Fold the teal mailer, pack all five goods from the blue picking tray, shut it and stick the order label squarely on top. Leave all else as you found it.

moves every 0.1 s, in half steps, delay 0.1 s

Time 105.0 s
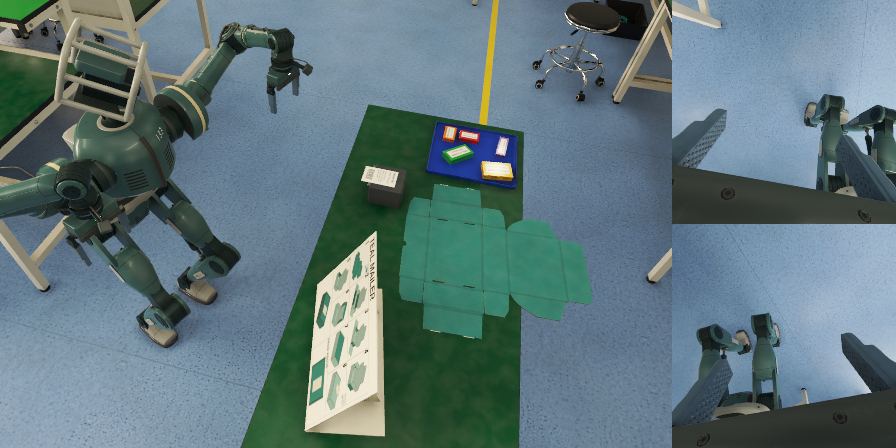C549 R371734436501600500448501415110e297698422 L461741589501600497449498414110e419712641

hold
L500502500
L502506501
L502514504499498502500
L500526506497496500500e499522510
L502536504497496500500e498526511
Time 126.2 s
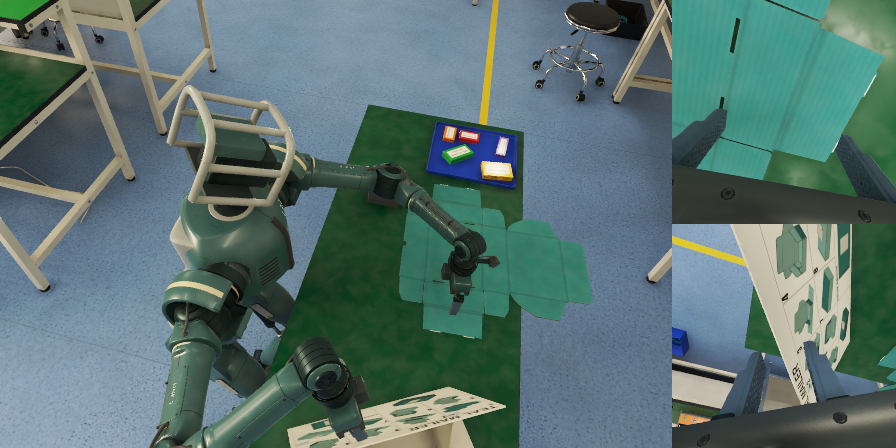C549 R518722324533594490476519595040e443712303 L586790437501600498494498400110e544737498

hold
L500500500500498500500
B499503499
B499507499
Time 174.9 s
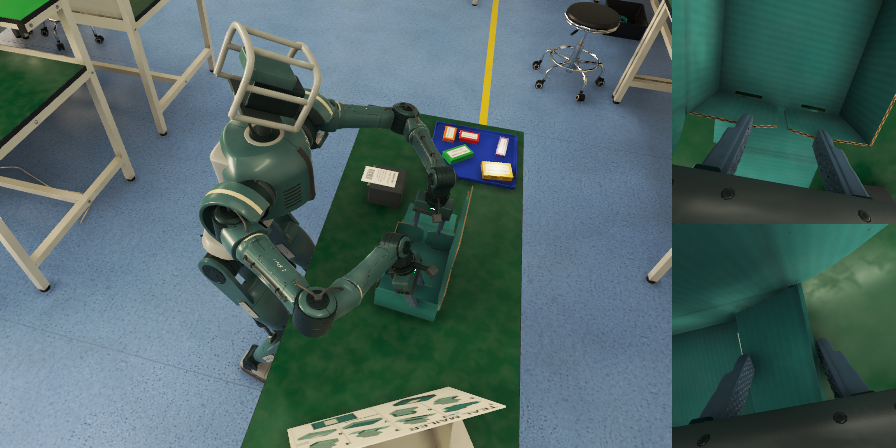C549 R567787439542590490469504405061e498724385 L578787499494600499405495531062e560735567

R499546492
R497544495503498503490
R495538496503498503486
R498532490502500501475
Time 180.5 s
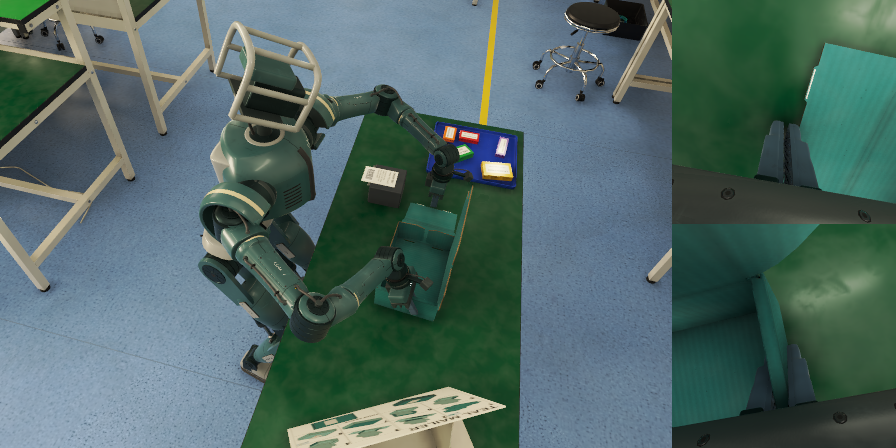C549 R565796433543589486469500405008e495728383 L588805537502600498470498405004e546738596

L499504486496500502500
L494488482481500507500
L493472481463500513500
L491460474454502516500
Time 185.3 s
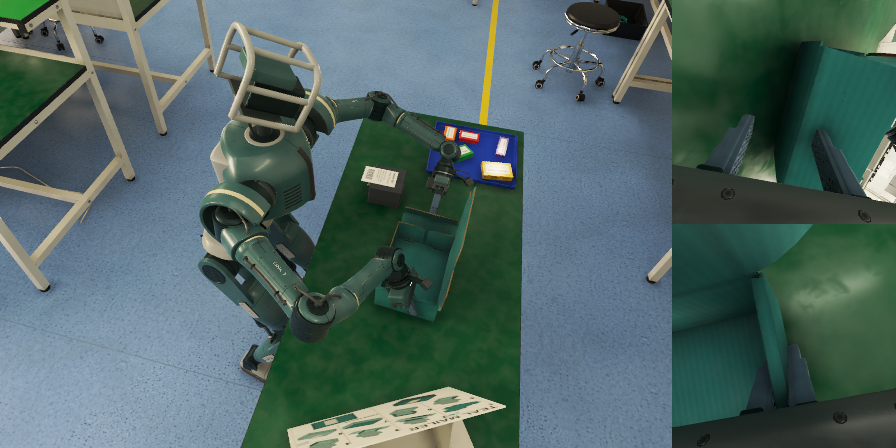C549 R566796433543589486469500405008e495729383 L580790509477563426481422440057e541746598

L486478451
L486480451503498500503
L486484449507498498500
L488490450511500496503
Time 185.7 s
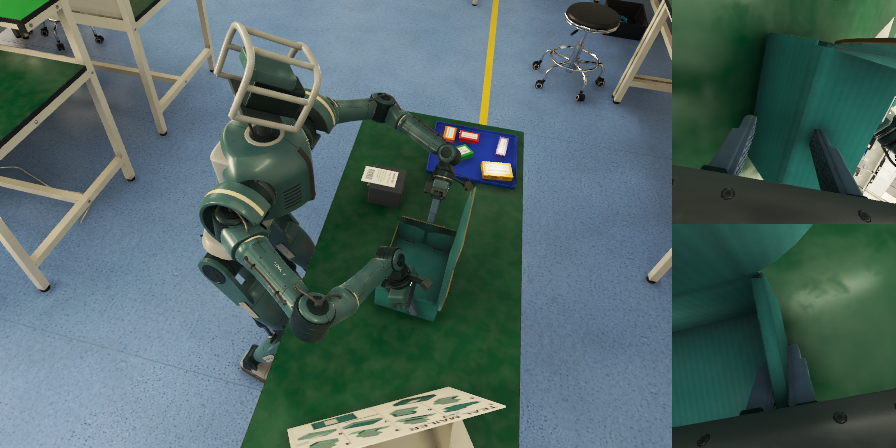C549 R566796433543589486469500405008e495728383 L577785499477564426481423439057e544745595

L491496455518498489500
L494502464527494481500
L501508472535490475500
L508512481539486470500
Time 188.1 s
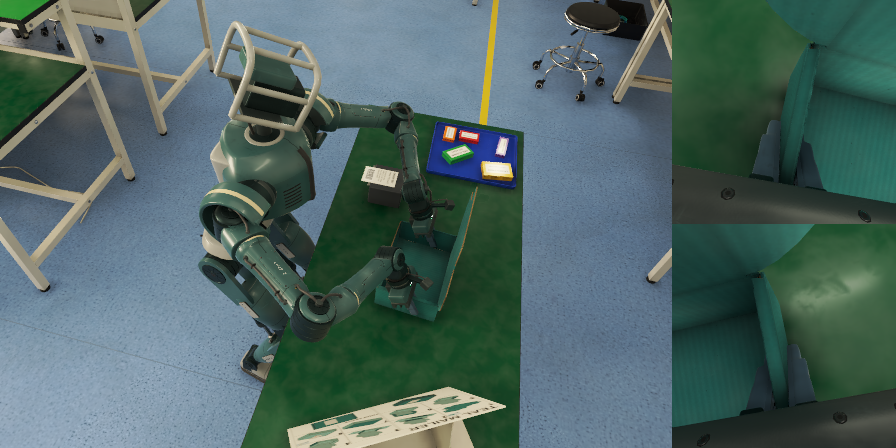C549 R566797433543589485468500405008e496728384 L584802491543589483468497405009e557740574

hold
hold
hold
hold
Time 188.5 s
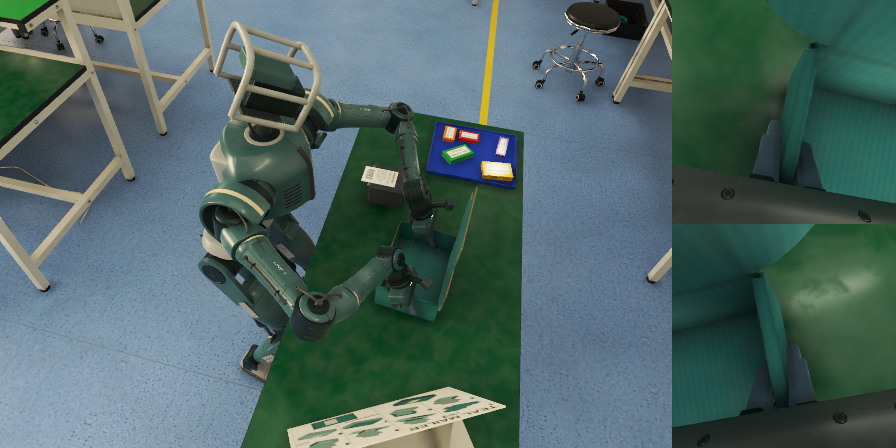C549 R566797433543589485468500405008e496728384 L584802492543589483468497405009e557740574

L503514500
R496516502 L503510500
R496488502 L503484500
R496454502 L503454500
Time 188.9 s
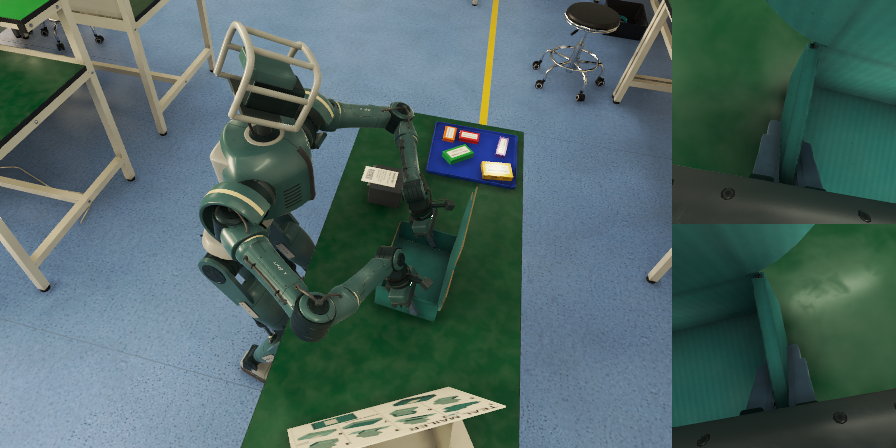C549 R566797433543589485468500405008e496728384 L584802492543589483468498405009e557740574

R499426502502498501500 L503428500
R497422503e494454495 L499422502e503484500
R496424502 L498424499e507462501
R490430499 L495432493
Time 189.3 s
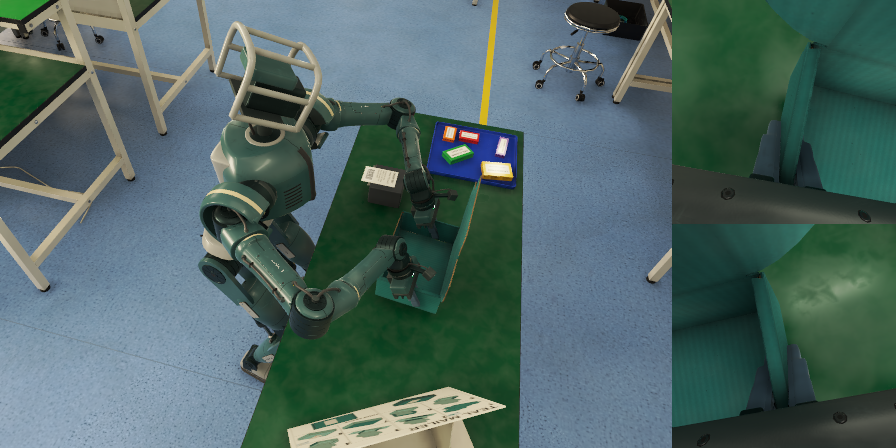C549 R565784433543589485468500405008e495721382 L584789492542589483468497405009e558736575

R477446490502500501500 L485450484501500498500
R469468484 L477474475501500498500
R478486489504500501500 L484490481
L495498493
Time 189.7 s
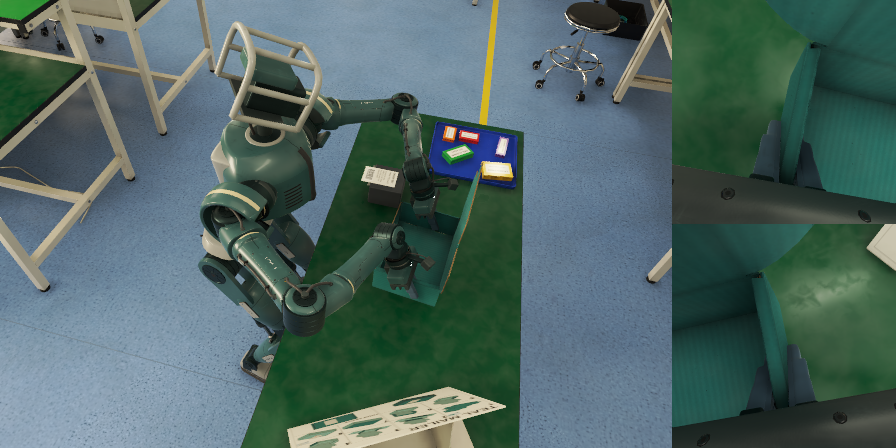C549 R561772431542589484467499406008e490715379 L580779489542589482467497406009e559730572

hold
R499498504503498500500
R499498504
hold
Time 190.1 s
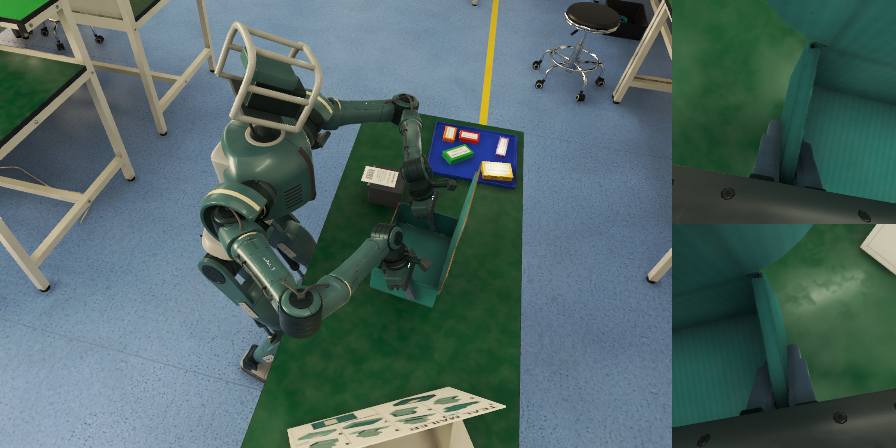C549 R560772430542589484467499406008e489715379 L580778488542589482467497406009e560730572

hold
B499504500
B498511500
B497518500
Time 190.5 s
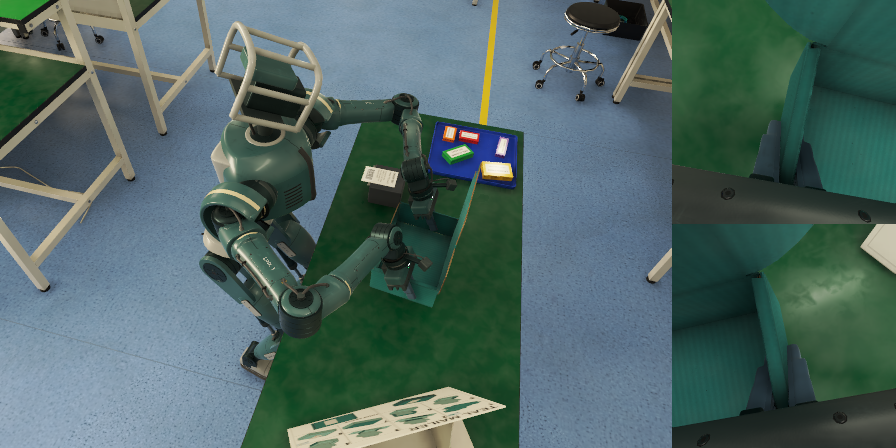C549 R560772431542589484467499406008e489715379 L580778489542589482467497406009e560730572

B496525500
B495529500
B495532500
B495532500
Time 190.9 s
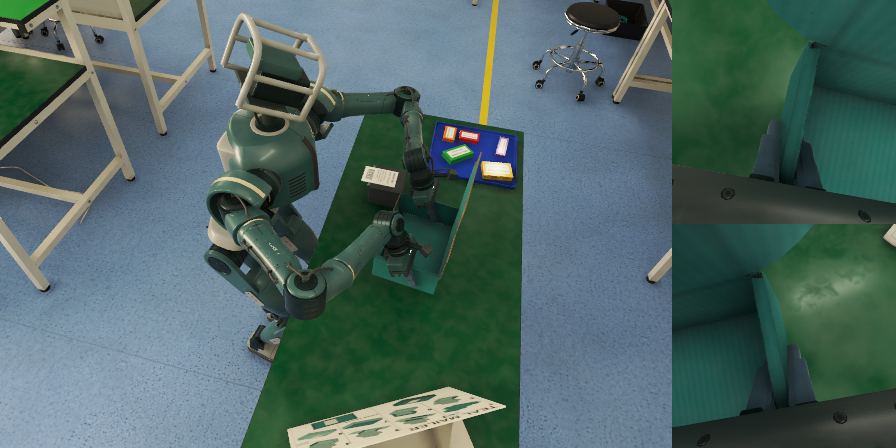C549 R562772442542589484467499406008e491715389 L582778500542589482467496406009e562730582

B495530500
B496525500
L501500498 B497519500
B498513500
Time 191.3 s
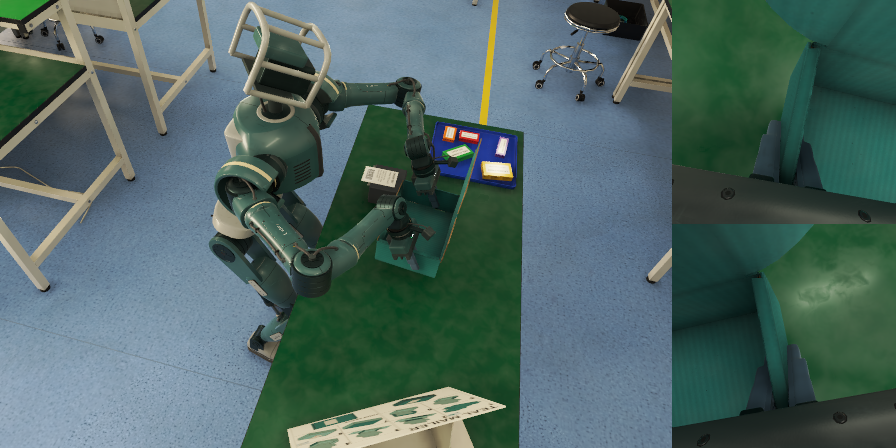C549 R565772455542589484467499406008e494715403 L584778513542589482467496406009e564730596

hold
hold
hold
hold
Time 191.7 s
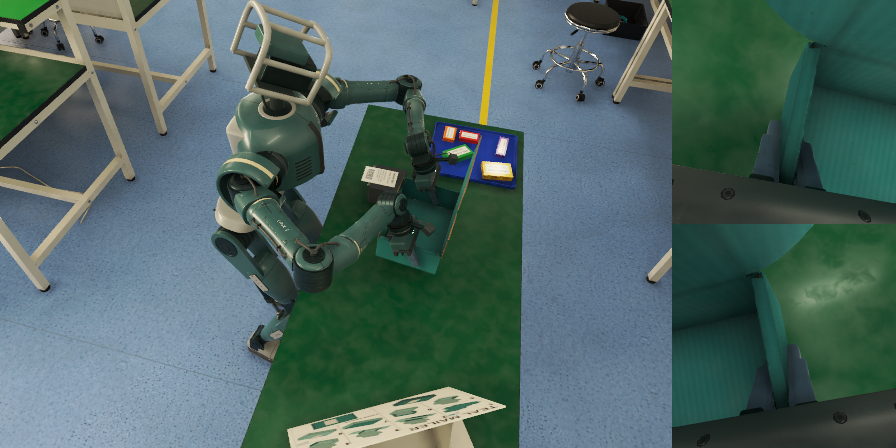C549 R565772457542589484467499406008e495715406 L585778515542589482467497406009e565730599

hold
hold
hold
R498528506 L502528501
R498558506 L502556504
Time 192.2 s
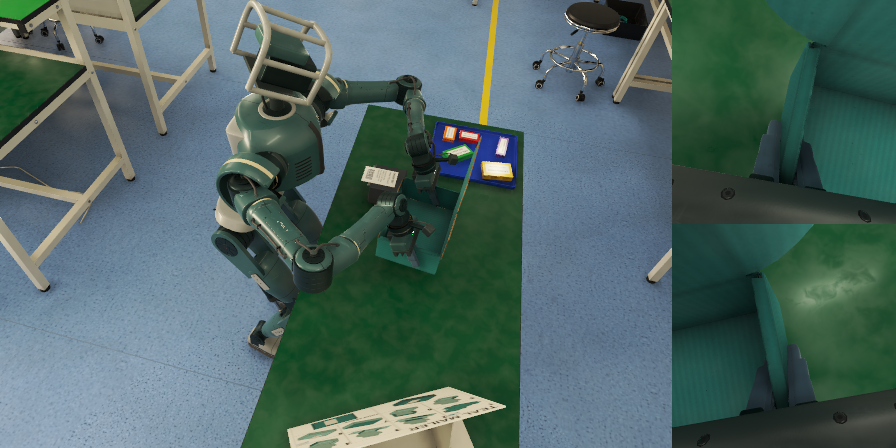C549 R565772457542589484467499406008e495715406 L585778515542589482467497406009e565730599

R496574507 L503574503
R496578507 L504578501
R499572507 L501572498
R502558504 L501560496
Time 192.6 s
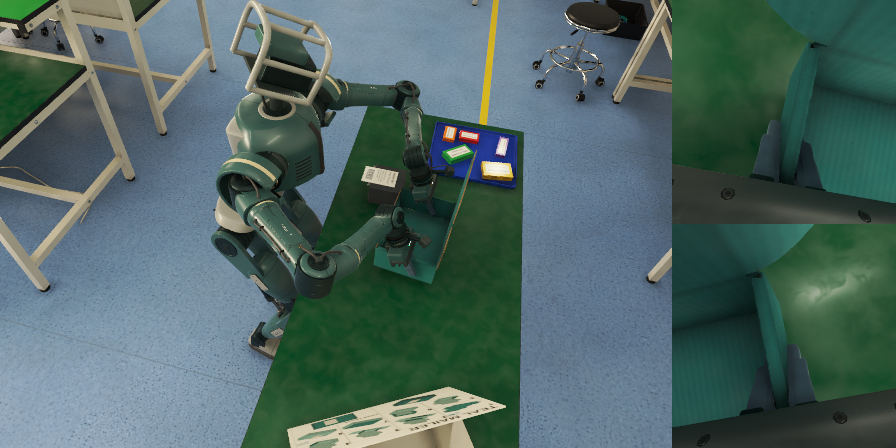C549 R565786457542589484466499406008e496723406 L585793515542589482466497406009e564737599

R502544504 L500546494e500516484
R500534506 L500534497
R500518506 L500518497
hold
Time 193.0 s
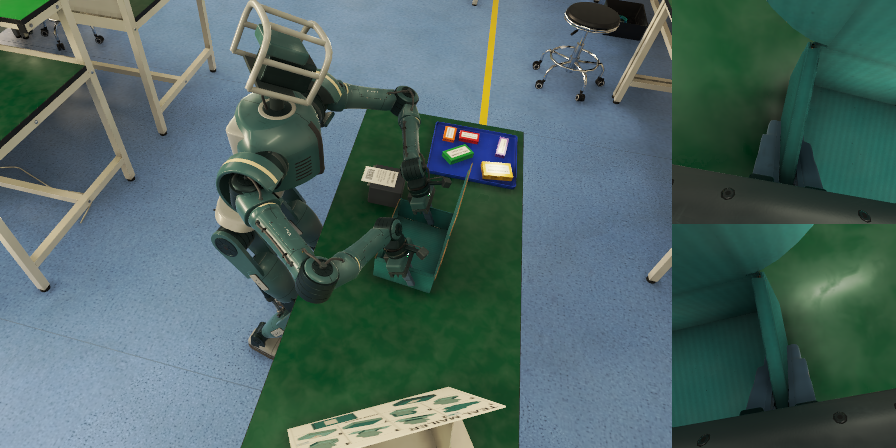C549 R566796457543589485467500406008e496728407 L585802515543589483467497406009e563741598

R499508507
hold
R499508507502498504514 L498514499502498501515
R498506506502500504511 L500510503502500501511
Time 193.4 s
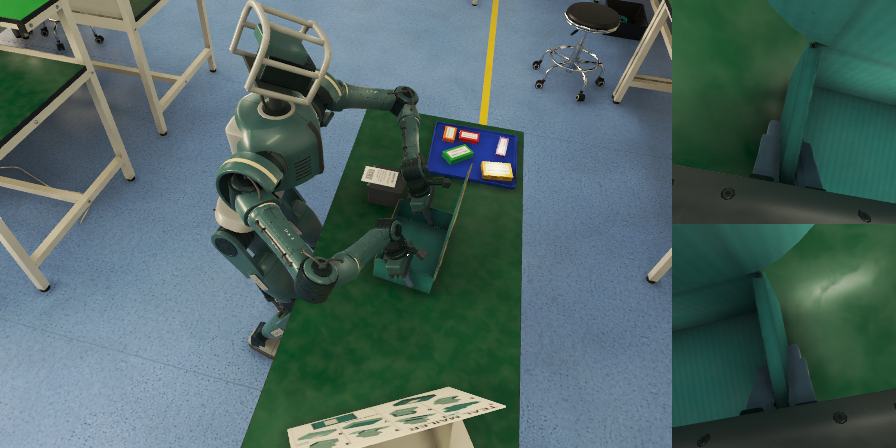C549 R565797457543589485467500406008e496728407 L585802515543589483467497406009e563741598

R495506503 L501504508500502500500
R495502493500502500500 L505500515
R495500488500502500500 L507500516
R498502487
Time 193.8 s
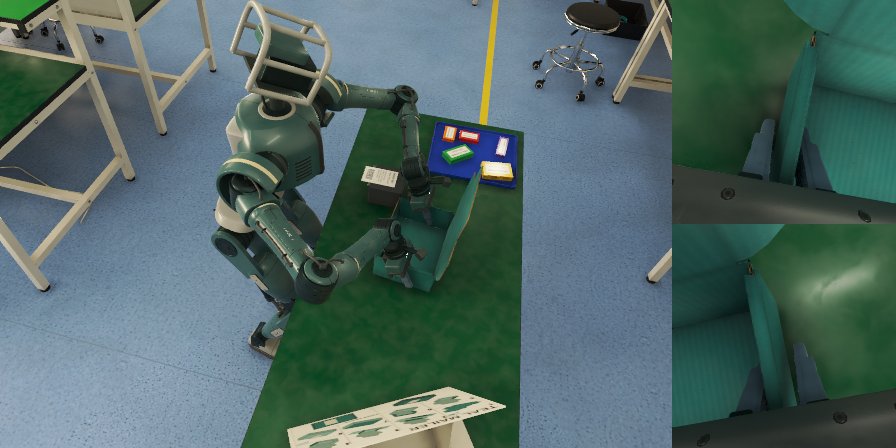C549 R565797457542589486466501406020e496728407 L585802516542589482466497406020e563741600

R499506489 L503506508
R499518492 L505516507
R498528493 L503530505
R498538493 L503542505
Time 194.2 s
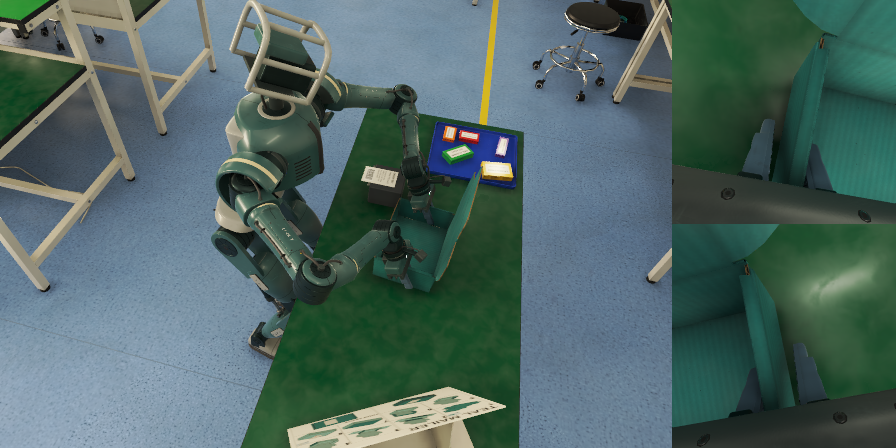C549 R565798457543589486466501406020e496729406 L585803517543589481466497406020e562741601

R498546493 L502550504
R499544492 L503550505
R499538492 L503546505
R501524493 L503532503
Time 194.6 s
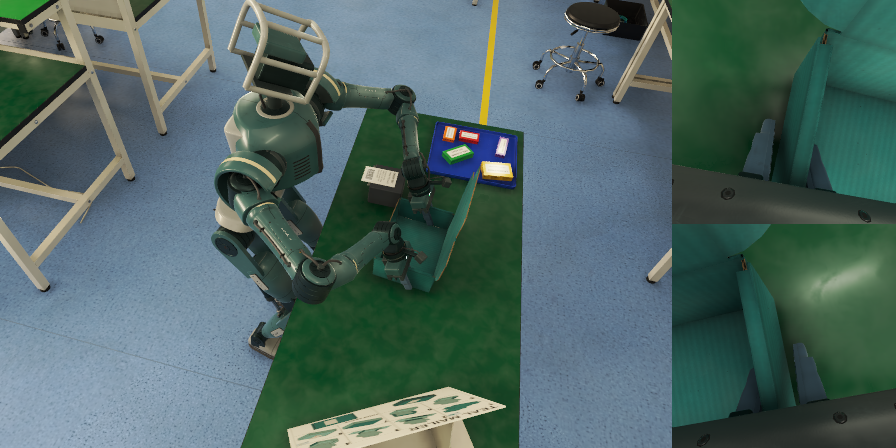C549 R564799457541590487466502406020e496729407 L585804517541589481466496406020e562742600

R503506497 L503514497
R507486501 L501494493
R510464503 L498470490e506484490
R506444502 L498444493
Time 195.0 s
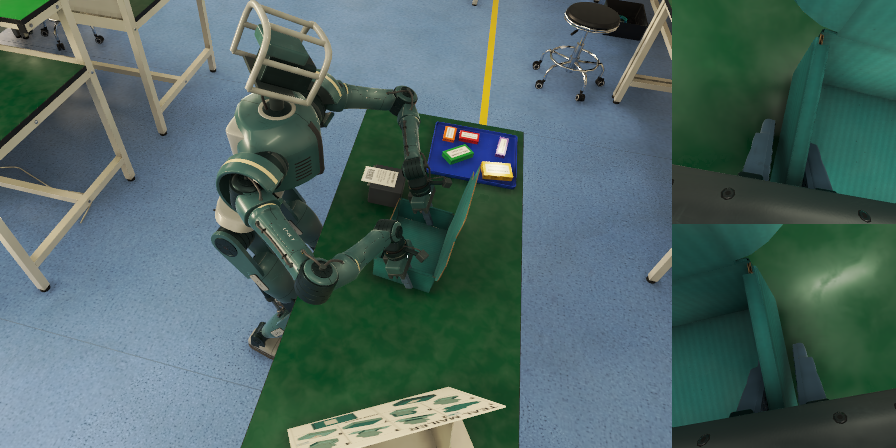C549 R565797457541590486466501406019e496729407 L585803516540590482466497406020e562742600

R498428499 L500424500
R497410500 L505402504501498498500
R493398499502504501540 L516392512502496501540
R464410469511522509540e463450479 L547420540500492506540e496456529
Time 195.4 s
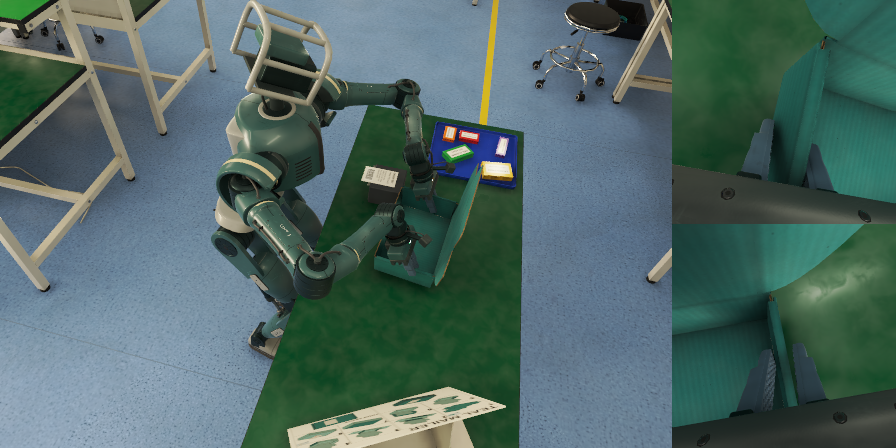C549 R565780458542590485466501406019e495721406 L585784516542589483467498406021e564734600

R430430437517540517540 L579460573502488510540e487472546
R409444416519550521540 L599484596504482511540e481486552
R398454404518554526531 L611494614502478510516e480492551
R500500500500500500500 L500500500500500500500
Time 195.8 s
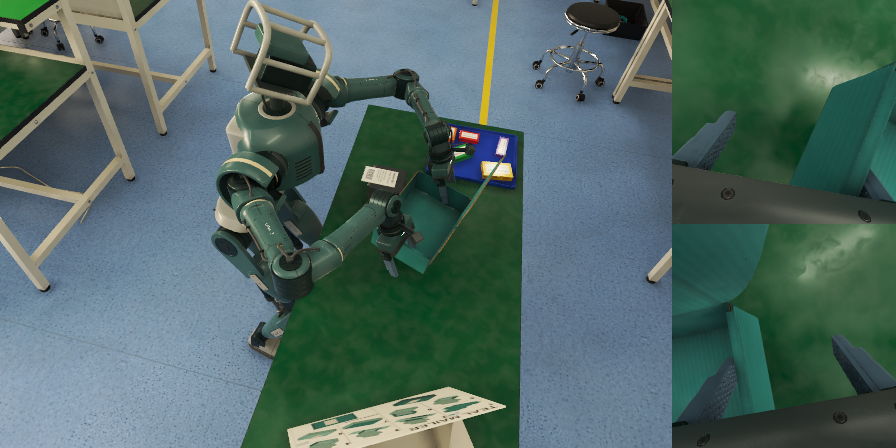C549 R555764451534594491447511416105e484713400 L595775524536592484469496405091e563728605

R502494504501500498487
hold
hold
hold
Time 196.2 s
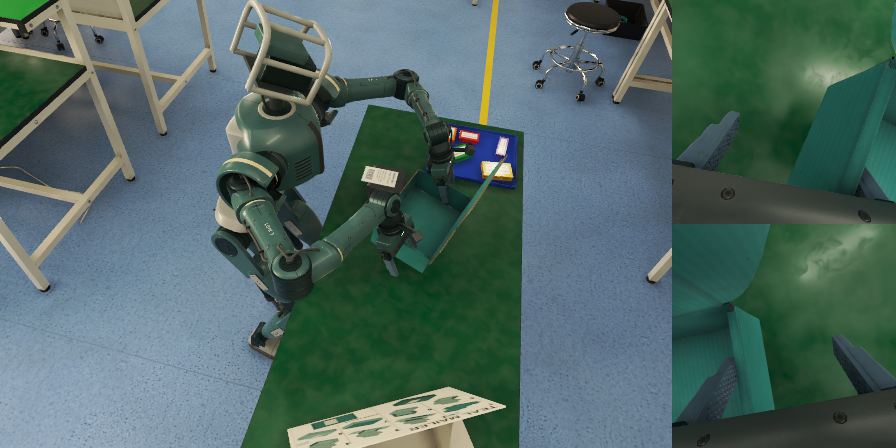C549 R556763452535593492447512416093e484713400 L594775523535592483468494406086e563728604

hold
R498506496 L502508504
R500526494497500503500 L499534507499496502500
R502550491495498503500 L499564510495494503500
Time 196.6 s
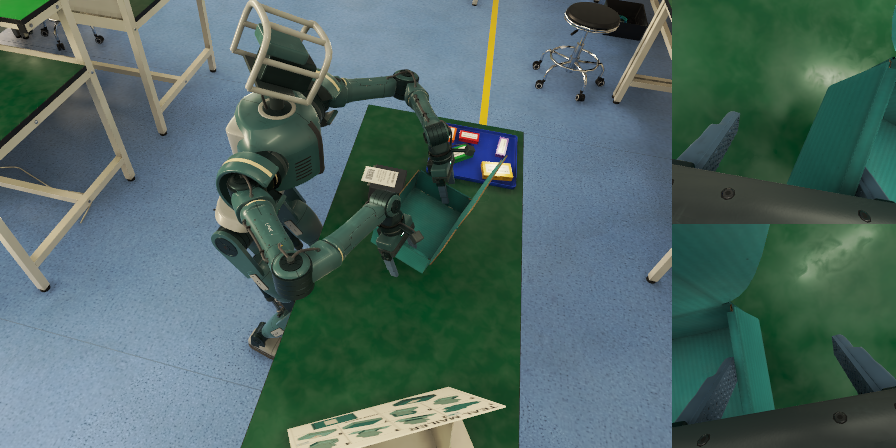C549 R556764452534594492447512416093e484713400 L594776523535592482468494405087e563729604

R505562491493496505500 L499584510493494505500
R505562488492494506500 L498584509495492503500e490532512
R514550480493488505500 L487564510496484502500e492522509
R526538472496480502500 L475542513497478500500
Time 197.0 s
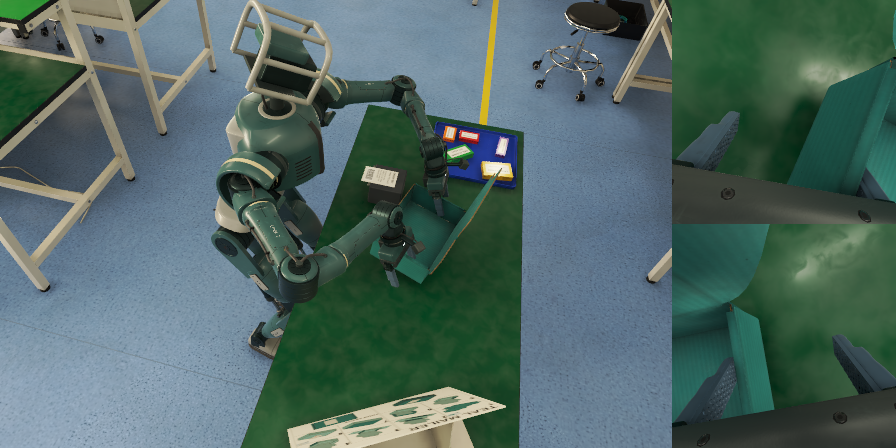C549 R557776451532594489451507413094e487718401 L593793523533592480472489404087e561735606

R529530472497478500500 L471530512499476502500
R525524474497480500500 L474526509499476502500
R513522482497486500500 L481524507500482500500
R501520490499492502500 L488524508502488501500
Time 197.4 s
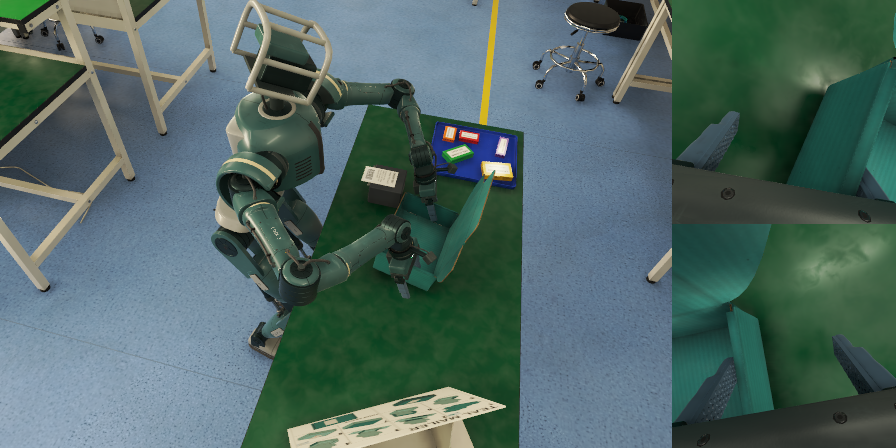C549 R563782447533594494465506406094e487721401 L586799523536592484488488402087e560739607

R491520495 L493522508
R487520497 L498522506
R493516499 L499516502
R499506504 L500508497
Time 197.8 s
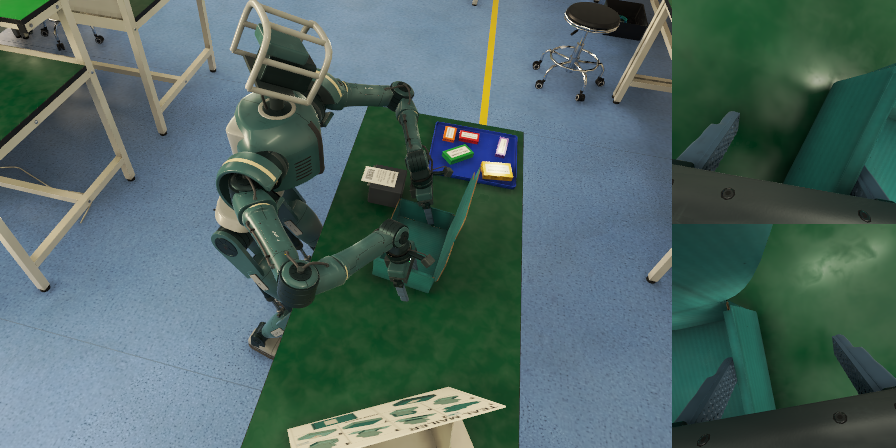C549 R561785447533594495468506406093e486722401 L585802523536592485491488401086e560741606

R501506511 L495508490
R504504517 L495506485
hold
hold
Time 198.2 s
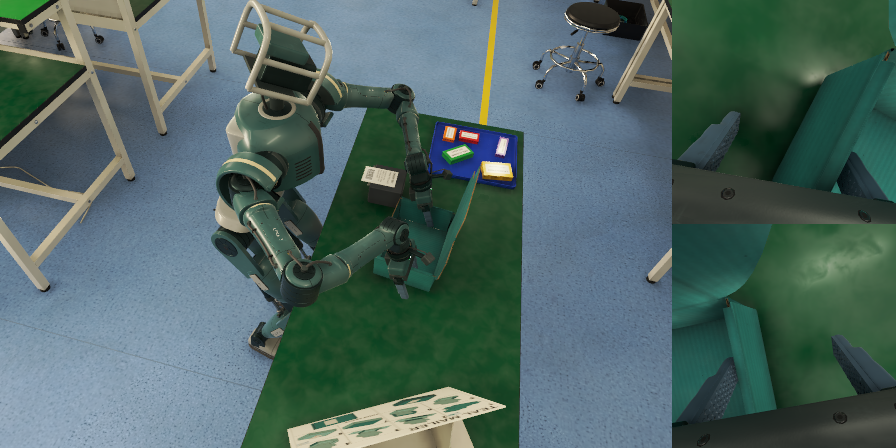C549 R562786450533594494467505406092e488723401 L584803521536592486491488401086e561742604

L498500499
hold
hold
hold
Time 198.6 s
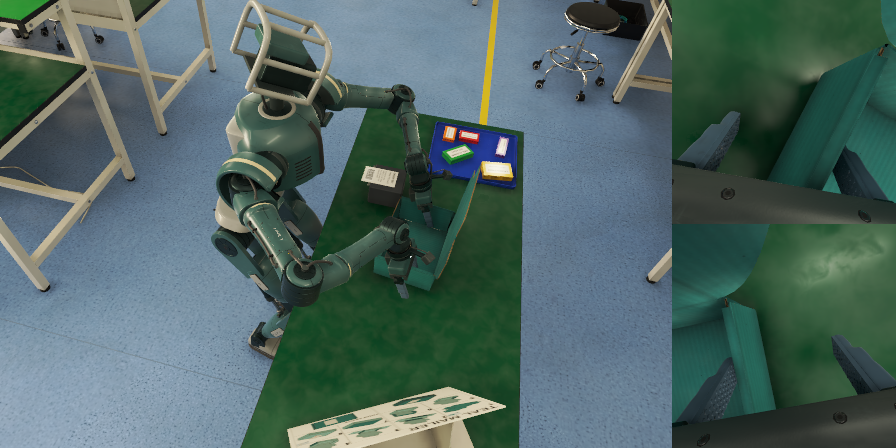C549 R562786450533594494467505406092e489723402 L584803521536592486492488401086e561742603

L499500502
R497500500
L500500503
hold
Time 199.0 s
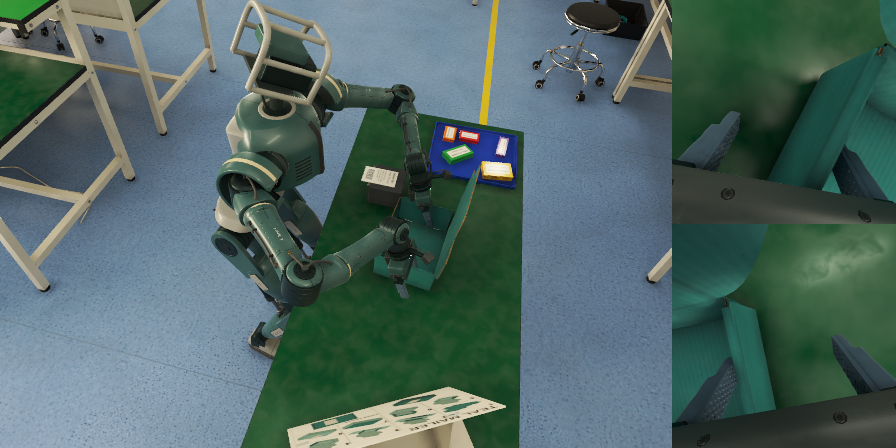C549 R562786450533594494467505406092e489723402 L584803521536592486491488401086e561742603

hold
hold
R502498507e506492502 L500494500
R505496515 L500486500
R508488518 L500478500
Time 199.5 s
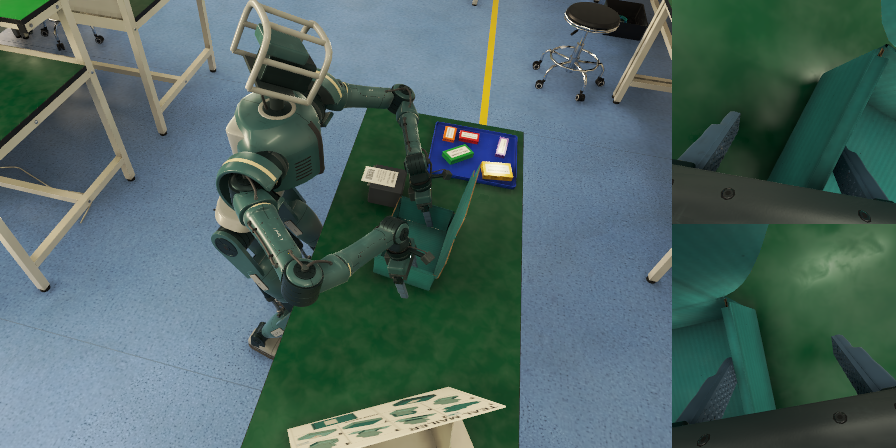C549 R562785451532594494467505406092e489722402 L584803521536592486491488401086e561742604

R510480513 L502472501
R506468505 L500468500
R503462500 L498468499
R501476498 L498480499
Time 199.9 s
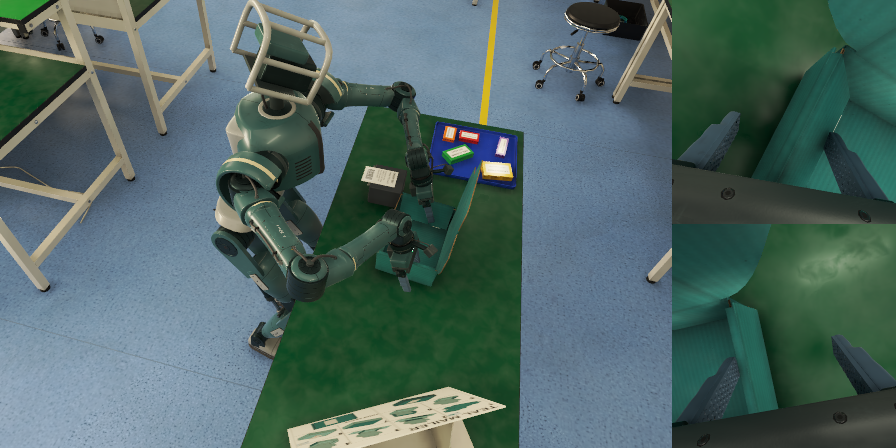C549 R563781453533594494467505406092e491720403 L584797521536592486492488401086e561740604

hold
L500502500
hold
R503500505500500497460 L503502500500502500475
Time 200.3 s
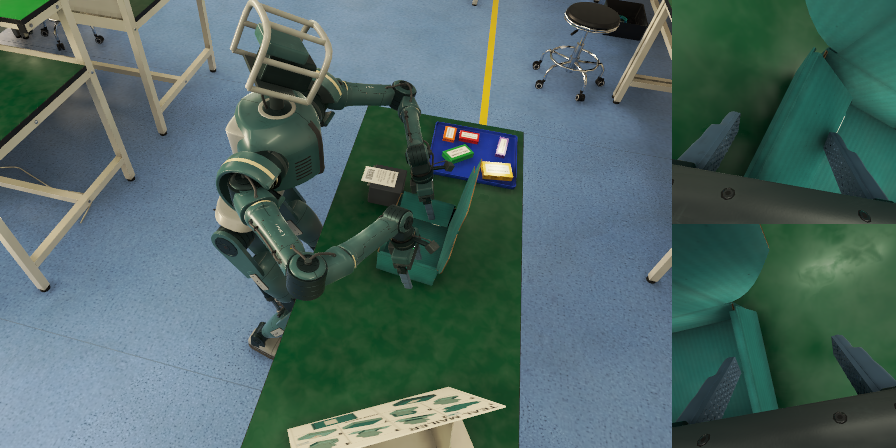C549 R564778453533594494467505406092e491719403 L584794521536592486492488401085e561739604

R511502528494500492460 L513502498502508494500
R518506553488500487460 L521502494505516491500
R518520555488500487460 L513506490506520490500
R514536541491500489462 L501508490506520490495
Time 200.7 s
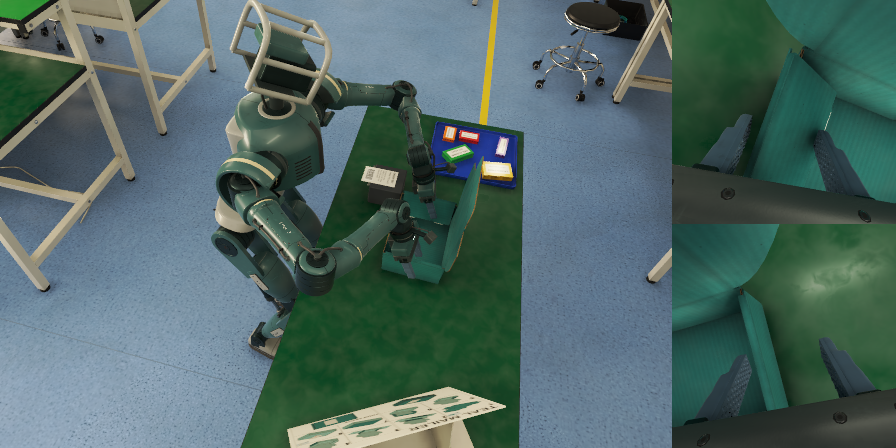C549 R566779461539591489468502405065e496719406 L587795520539591485483491402061e562739603

R507552522 L493506486506520490500e505494491
R503560508500500497475 L495506488505520491492
R500564500 L498510490504512495500
R500558500500500500467 L498516496501504498490
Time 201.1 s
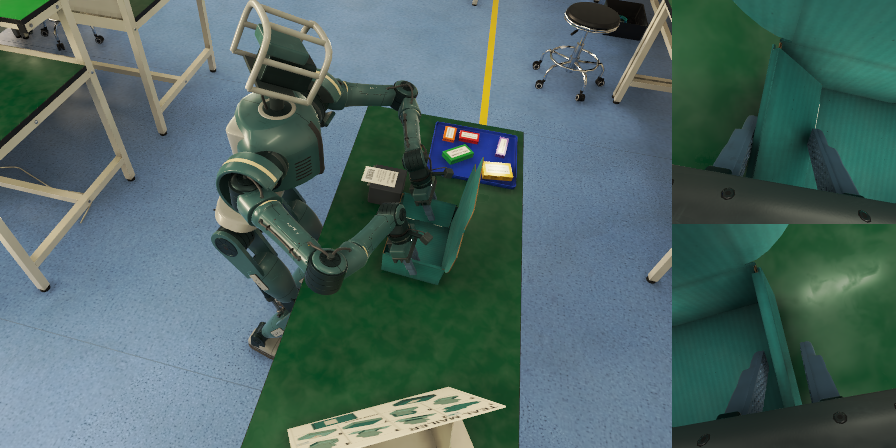C549 R568791465543589486467501405029e502725411 L586796518543589483468497405051e562738602

R500536497 L497518500
R500512497 L499518504500500500492
L499518504
L500518503499502502490
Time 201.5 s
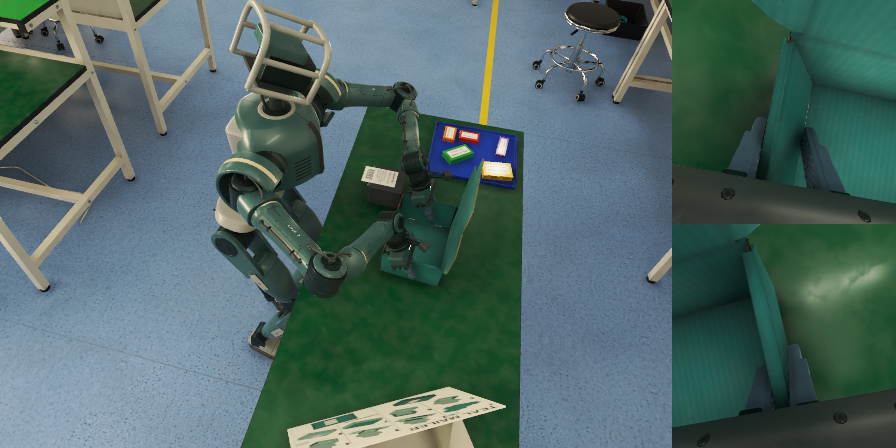C549 R567797464543589486468500405009e502729411 L586799519544588483468498405035e562739602

L502516507
L500516506499502504490
L502512510500500503490
L501506508499500502491
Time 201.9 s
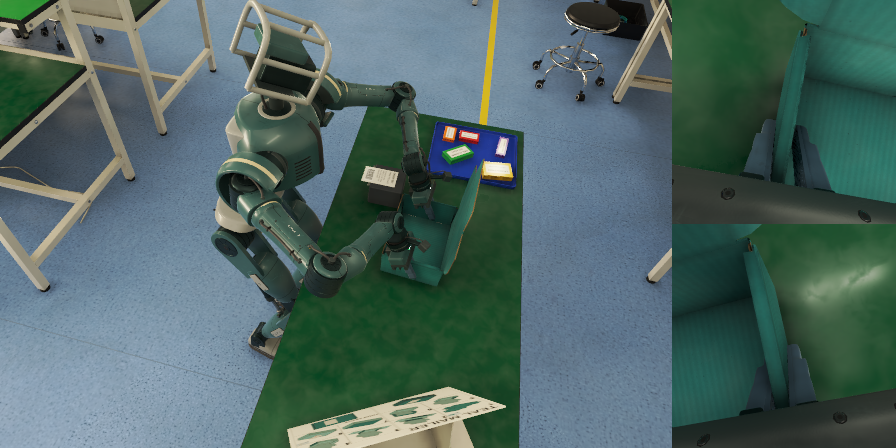C549 R567797464543589486468500405009e502729411 L587802521543589483468498405017e561740604

L502502507499500502484
R500506500
L499500502
hold
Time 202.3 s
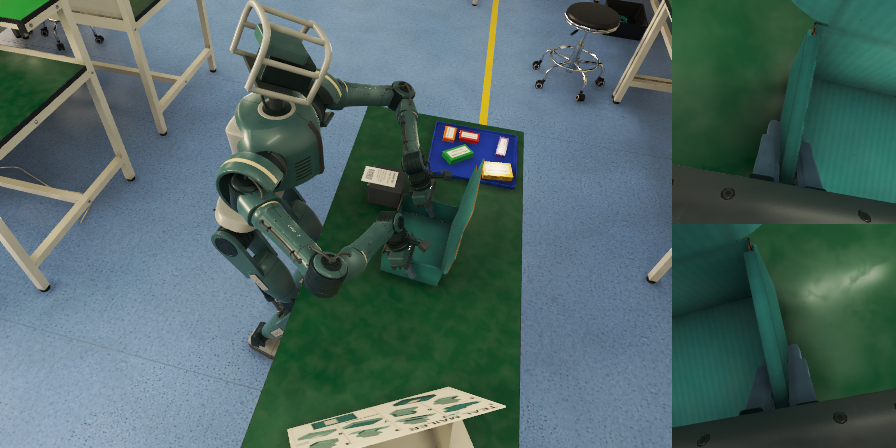C549 R567797465543589486468500405009e502729411 L587802522544588483468498405009e561740605

hold
R494504492500504500500 L495500496
R487502484 L492498488499504502500
R480502475500506500500 L488498477
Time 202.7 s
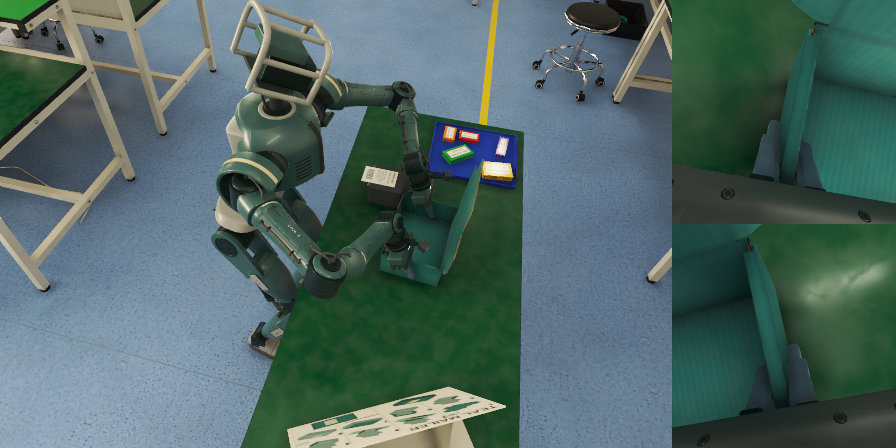C549 R567797464543589486468501405009e501729411 L587802522544588483468498405009e561740605

R478502468e476488479 L486500470499506502500
R479504472499506502500e482494487 L488502474
R484506479e484502488 L492504482499504502514
R490506487e491498492 L502502494499500502512
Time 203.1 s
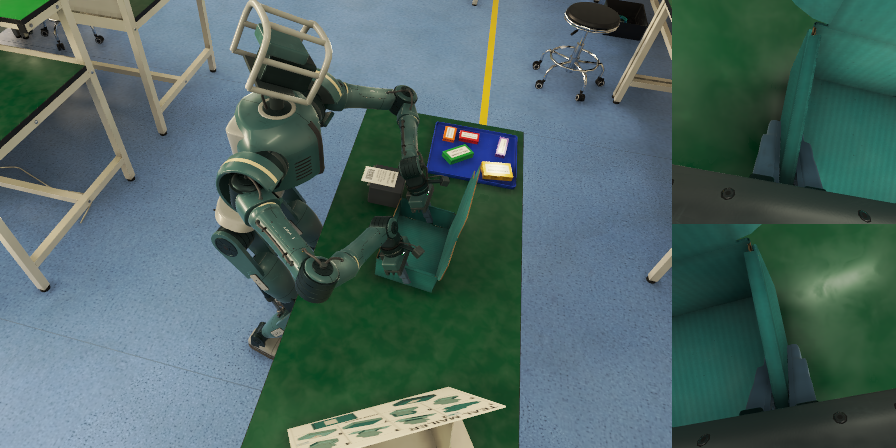C549 R562797459542589485465501406009e497727407 L584802516543588482466498406009e562741600

L515500505500496503500
L516498509500496500500
L512496510
L509498511
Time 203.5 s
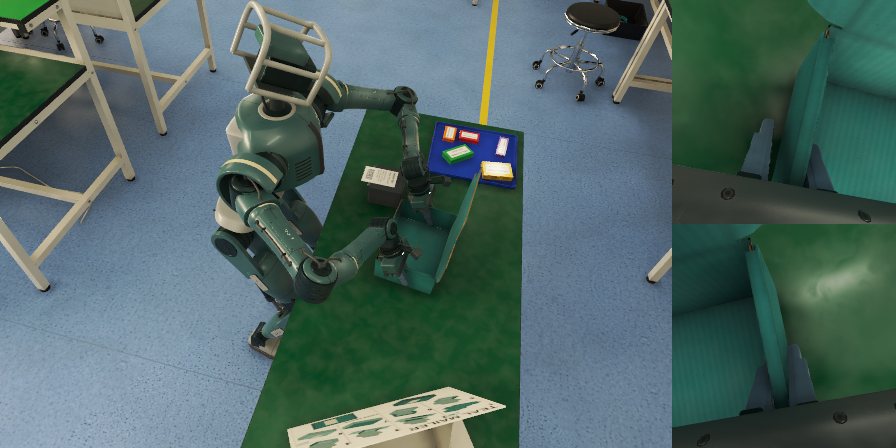C549 R562797458542589485464501407009e496727406 L585802516542589482467497406022e562742600

L509502511
L508514509e497498503
L506528508
L505540510
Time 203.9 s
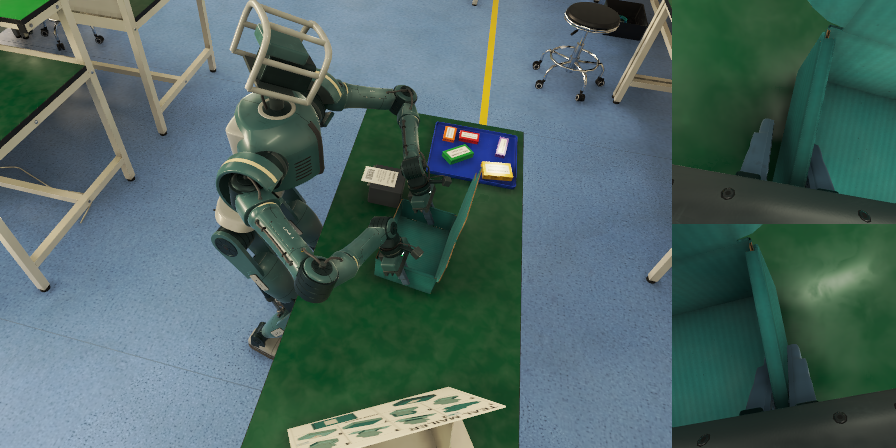C549 R562797459542589485464501407009e496727407 L586803516543588481466496406022e562741600

L502548510
L504544511
hold
L505542510
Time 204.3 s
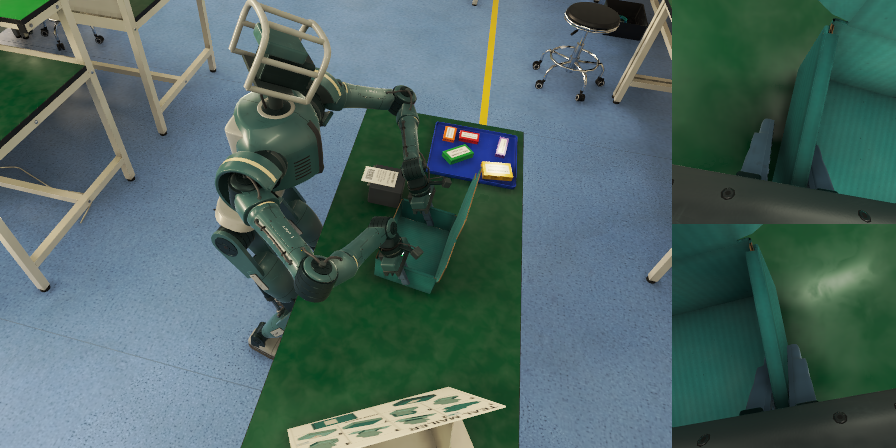C549 R562797459542589485464501407009e497727407 L585804516541589481466496406022e562742600

hold
hold
hold
L508540509502498494507
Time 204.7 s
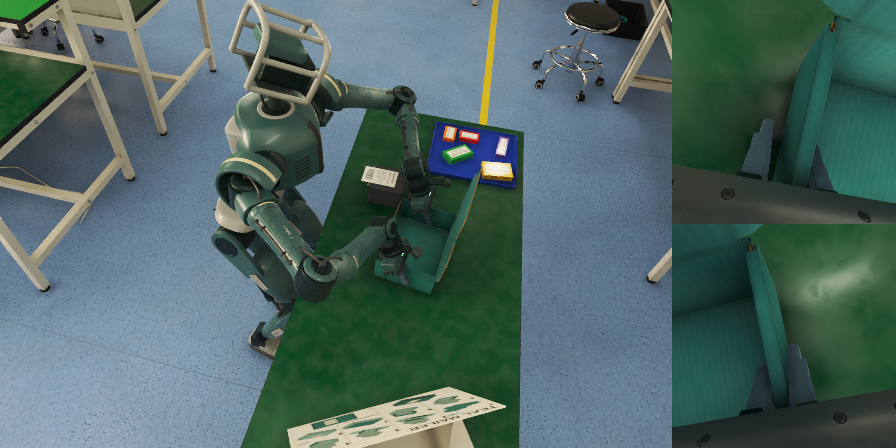C549 R562797459542589485464501407009e496727407 L585804516541589481466496406021e562742600

hold
hold
hold
L506540508502498494508
